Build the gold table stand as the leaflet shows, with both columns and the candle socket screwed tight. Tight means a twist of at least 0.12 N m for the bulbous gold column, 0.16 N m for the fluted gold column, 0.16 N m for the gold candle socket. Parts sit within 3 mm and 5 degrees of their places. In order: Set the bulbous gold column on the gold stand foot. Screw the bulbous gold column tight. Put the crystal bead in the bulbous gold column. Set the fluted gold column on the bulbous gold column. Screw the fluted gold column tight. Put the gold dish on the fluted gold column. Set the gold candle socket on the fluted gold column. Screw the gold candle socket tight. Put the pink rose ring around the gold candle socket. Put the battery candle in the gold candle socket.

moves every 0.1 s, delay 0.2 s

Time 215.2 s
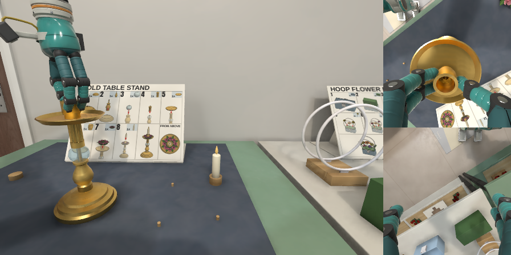C515 R607497257500600500415500552126t500425646i512574647m488574647e616445183 L440514343501600500420501560023t500520645i512480646m488480646e382456295

L500495498501511499500
L500495499501508500500
hold
L500496500500501500500t500480492i500517494
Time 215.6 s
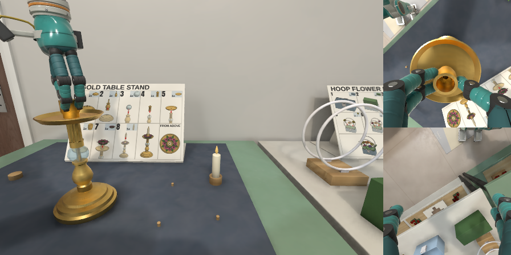C515 R607497257500600500415500552126t500425646i512574647m488574647e616445183 L439513343502600500427501568024t500520645i512479646m488480646e382455294

hold
hold
L501497501501504500500
L501499501501508500500
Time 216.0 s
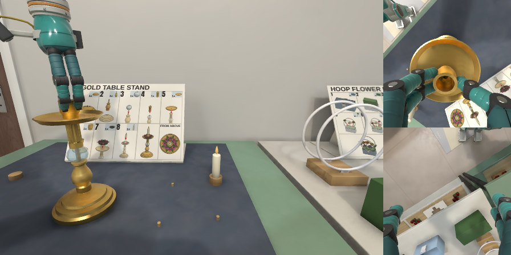C515 R607497257500600500415500552126t500425646i512574647m488574647e616445183 L439513343501600500430501572024t500520645i512479647m488479646e382455294

L500499500500508500500
L501499500500505500500
L502499499500503500500
hold
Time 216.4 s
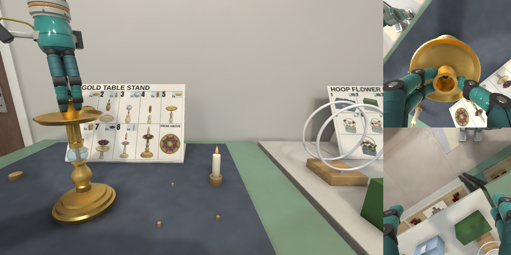C515 R607497257500600500415500552126t500425646i512574647m488574647e616445183 L439513343501600501437500578023t500520645i512479647m488479646e382455294

hold
L501499499
R499492498501500499500 L500500499500500500500
hold
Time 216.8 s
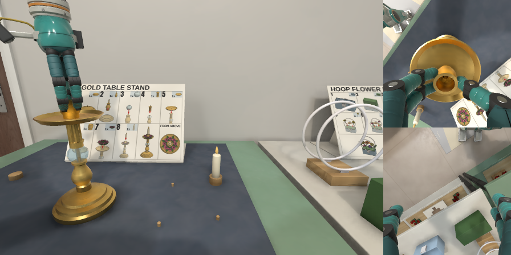C515 R607497257500600500415500552126t500425646i512574647m488574647e616445183 L439513343501600501438500579023t500520645i512479646m488480646e382455294

R500497499501500500500 L501499499
hold
R500492498501500499500 L500500500
hold
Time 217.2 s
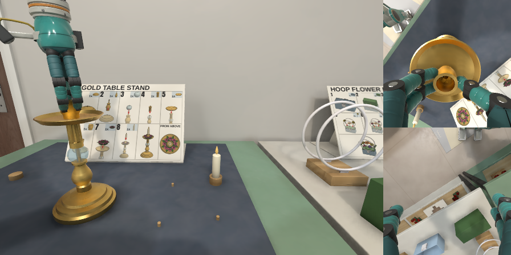C515 R607496257501600501415500552126t500425646i512574647m488574647e616445182 L439513343501600502438500579023t500520645i512479646m488480646e382455294

hold
hold
Lt500481492i500516494
L501499499t500491497i500508498m500508498
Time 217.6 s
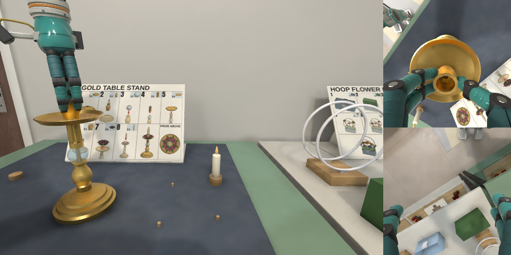C515 R606494256502600502415500552126t500425646i512574647m488574647e615444181 L439513343501600502438500579023t500520645i512479646m488480646e382455294

L501498499500496501500t500498500i500503500m500502500
L501496499499480501500t500489497i500509498m500508498
L500495499499467500500t500480492i500515495m500515495
L500496500500474499500t500476489i500517493m500517493
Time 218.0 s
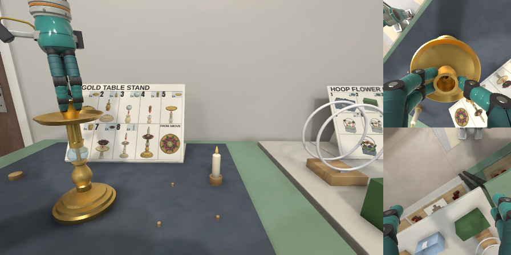C515 R606494256502600502415500552126t500425646i512574647m488574647e615444181 L439513343500600501434499575026t500522646i512479647m488479647e382455294

L500496500m500517494
Lt500477490i500517494
Lm500516494
L501496499500501500500
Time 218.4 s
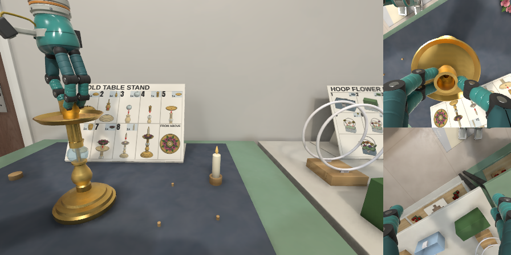C515 R606493256502600502415500552126t500425646i512574647m488574647e615444181 L439513343501600501415500552024t500521645i512480647m488480646e382455294

L501497499500511500500
L501498500500522500500
L501499500501527501500
L501500499501526501500t500479491m500515495
L501500499500521500500i500517494
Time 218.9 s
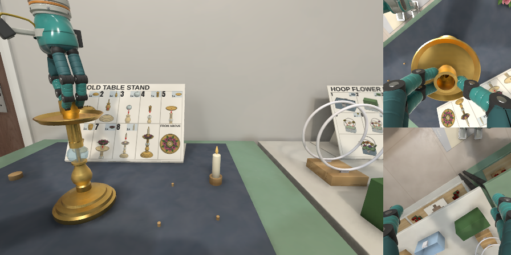C515 R606493256502600502415500552126t500425646i512574647m488574647e615444181 L439513343501600501421500562024t500521645i512479647m488480646e382455294

L500500500500493500500
Lm500514495
hold
hold
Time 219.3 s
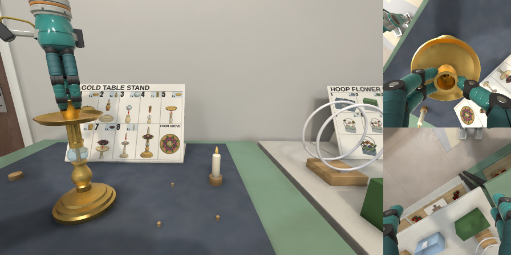C515 R606494256502600502415500552126t500425646i512574647m488574647e615444181 L439513343501600501438499579023t500521645i512479647m488481646e382456294

hold
L500496499501505499500
L500497499501511499500
L500498499501511500500
R500499499 L500498499501508500500
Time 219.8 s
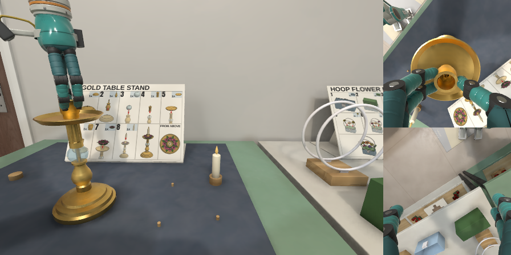C515 R606494256502600502415500552126t500425646i512574647m488574647e615444181 L439512343501600502437499577024t500521645i512479647m488481646e382455294

hold
hold
R499493498501500499500 L500500500500500500500
hold
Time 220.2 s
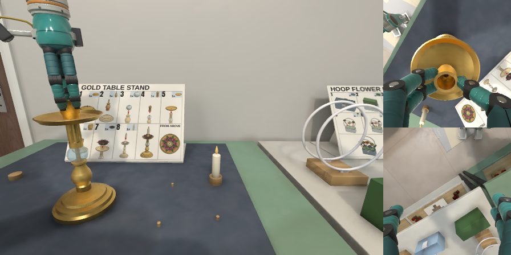C515 R606493256502600502415500552126t500425646i512574647m488574647e615444181 L439512343502600503446499584023t500521645i512479647m488481646e381455293

hold
hold
Lt500486494i500512496m500511496
Lt500493498i500506499m500505499
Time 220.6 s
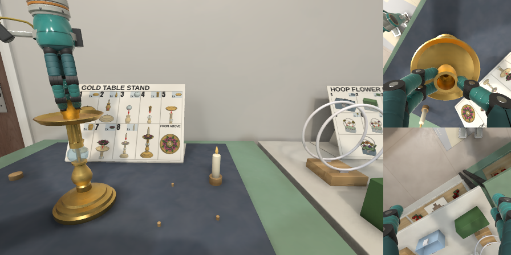C515 R606492256503600503415501552126t500425646i512574647m488574647e615444181 L439513343502600503445499584023t500521645i512479647m488481646e381455294

Lt500501500i500499500m500499500
Lt500502500i500498500m500498500
Lt500502500i500497500m500497500
Lt500503500i500496500m500496500
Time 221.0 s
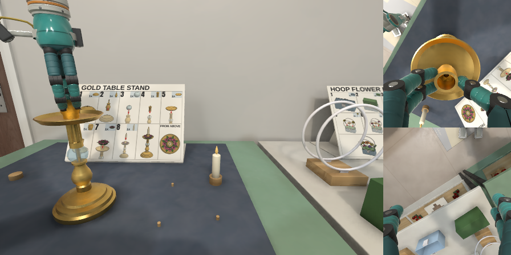C515 R606492256502600503415501552126t500425646i512574647m488574647e615444181 L439512343502600503445499584027t500523646i512478647m488479647e381455294

Lt500505500i500495500m500494500
hold
hold
Li500500499m500499500
Lt500502500i500499500m500498500
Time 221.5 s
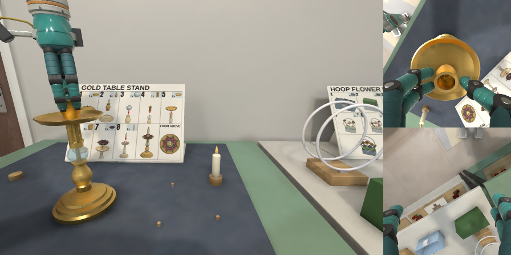C515 R606492256502600503415501552126t500425646i512574647m488574647e615444181 L439513343502600503446499584037t500528646i512473647m488474647e381455294

Lt500506500i500495500m500494500
Lt500505500
Lm500496500
hold
hold
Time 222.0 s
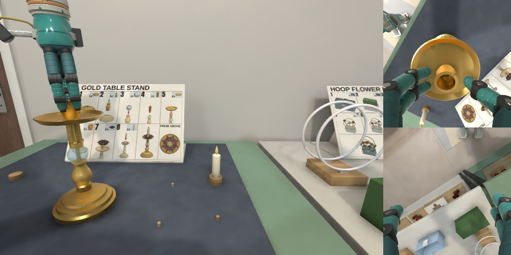C515 R606492256502600503415501552126t500425646i512574647m488574647e615444181 L439513343502600503446499584048t500533646i512468647m488468647e381455294

Lt500501500i500498500m500499500
L500495499
L500490499t500502500m500499500
L498483499m500499500
L496479497t500502500i500498500m500498500
L488485492500498500500t500504500i500496500m500495500
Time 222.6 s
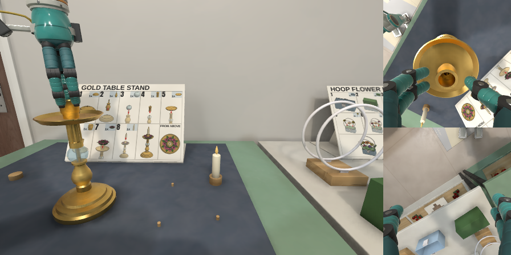C515 R606492256503600503415501552126t500425646i512574647m488574647e615444181 L439510343502600503446499584051t500535646i512466647m488467647e381455293

L478497487499497500500t500502500i500498500m500498500
L469511480499495500500t500509500i500491500m500491500
L462523473499493500500t500502500i500498500m500498500
L458528471500493500500t500509500i500491500m500491500
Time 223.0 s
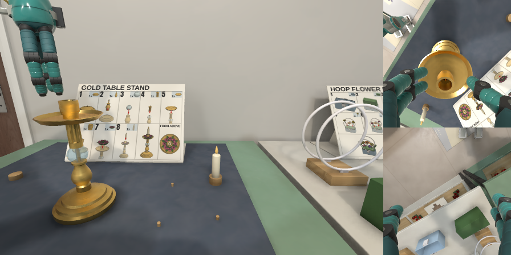C515 R606492256502600503415500552126t500425646i512574647m488574647e615444181 L433505339502600502443499582057t500538646i512464647m488463647e378452288

L456529471500493500500t500502500i500497500m500497500
L455530474499493500500t500510500i500489500m500490500e491484460
L456530477499493500500t500505500i500497500m500497500e494489467
L456531486499493500500t500510500i500490500m500490500
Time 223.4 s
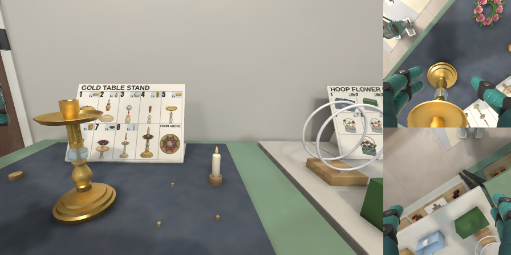C515 R606492256502600503415500552126t500425646i512574647m488574647e615444181 L417516328501600502436499577071t500545646i512457647m488457647e371443269

L455533495499492501500i500497500m500497500
L453533505500492501500t500509499i500490499m500490499
L452532512500493501500t500505500i500498500m500498500
L451532515499493500500t500508500i500491500m500491500
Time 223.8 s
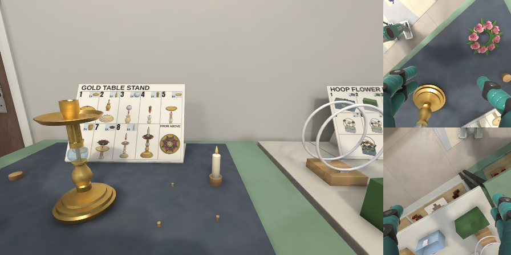C515 R606492256502600503415500552126t500425646i512574647m488574647e615444181 L395531322501600501427500568089t500555646i512448647m488449647e369440260

L453533517500493500500t500505501i500499500m500499500
L459531515500494501500t500506500i500492500m500492500
L469527511500495501500t500506500i500490500m500489500
L481520507t500506499i500490499
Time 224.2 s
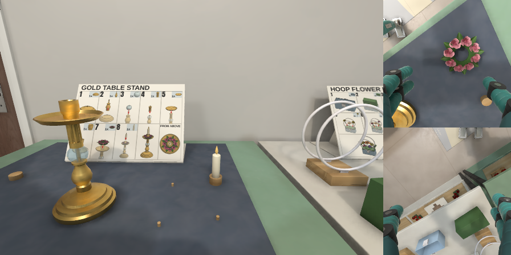C515 R606492256502600503415500552126t500425646i512574647m488574647e615444181 L375545328501600500420501560103t500563646i512442647m488442647e369443266

L491513503
L497506500
Lt500501500
L500500500
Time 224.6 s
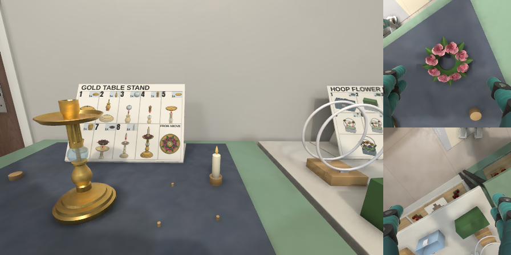C515 R606492256503600503415501552126t500425646i512574647m488574647e615444181 L368553331501600500418501557120t500569645i512432647m488431647e370448272

hold
R500500500
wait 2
L500501499
hold
L500501499
hold
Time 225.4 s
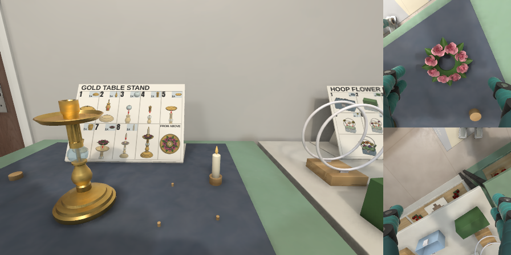C515 R606492256503600503415501552126t500425646i512574647m488574647e615444181 L368553331500600500418500557121t500570645i512432646m488431647e370448272

hold
L499508499
L498517498t500499500i500501500
L498527498m500501500
L499532499t500497500i500502500m500503500
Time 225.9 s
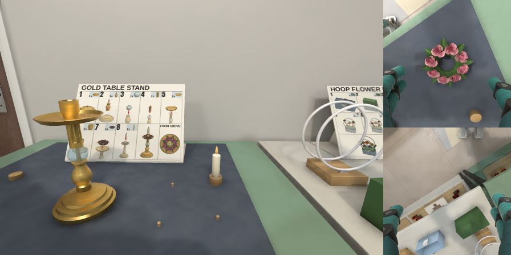C515 R606492256503600503415500552126t500425646i512574647m488574647e615444181 L367555330500600500418500557121t500570645i512432646m488431647e370448273

L499527499t500497501i500503501m500502500
L500516500t500497500i500504500m500502499
Lt500490500i500511500m500509500
Lt500490500i500511500m500511500
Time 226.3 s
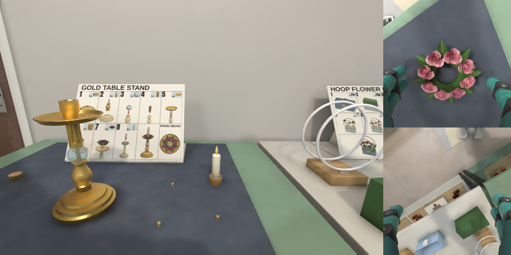C515 R606492256502600503415501552126t500425646i512574647m488574647e615444181 L367566330500600500418500557117t500568646i512433646m488433647e371453279

L500500499t500491500i500511500m500512500
Lt500494500i500512500m500511500
L500500500t500507500i500499500m500511500
Lt500503500i500502500m500499500
